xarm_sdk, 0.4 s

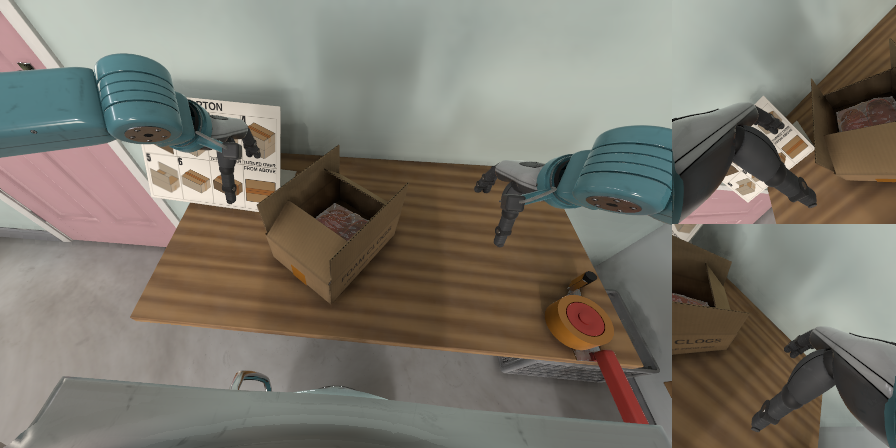R 432 -245 1080, 0 0 -100, 100 1 0, 96, tips 15 -12 123, 21 106 124, 4 106 125. L 468 200 1109, 0 0 -100, -100 10 0, 96, tips 15 12 123, 21 -104 125, 4 -106 126. Base. Head 4 54. Camera 109 5 1462, 59 4 -81, 7 -100 0
right.set_servo_cartesian([432.0, -245.5, 1079.8, 179.8, -0.1, 90.8])
right.set_gripper_position(850)
right.move_thumb(15.5, -12.0, 123.1)
right.move_index(20.8, 105.7, 123.9)
right.move_middle(4.4, 106.5, 125.3)
left.set_servo_cartesian([468.1, 199.9, 1109.1, -179.7, 0.0, -95.6])
left.set_gripper_position(850)
left.move_thumb(15.5, 12.1, 123.0)
left.move_index(21.2, -104.2, 124.7)
left.move_middle(4.3, -106.4, 125.5)
base.move(0.0, 0.0, 0.0)
head.move(4.0, 54.0)

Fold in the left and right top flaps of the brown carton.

right.set_servo_cartesian([439.2, -207.2, 1079.9, 179.8, -0.1, 101.2])
right.set_gripper_position(674)
right.move_thumb(15.1, 2.6, 124.2)
right.move_index(20.8, 87.2, 125.5)
right.move_middle(4.4, 92.2, 125.3)
left.set_servo_cartesian([486.0, 188.2, 1102.4, -179.8, 0.0, -84.3])
left.set_gripper_position(647)
left.move_thumb(15.5, -5.5, 124.5)
left.move_index(21.1, -92.0, 125.1)
left.move_middle(4.3, -92.6, 125.5)
head.move(3.9, 54.0)
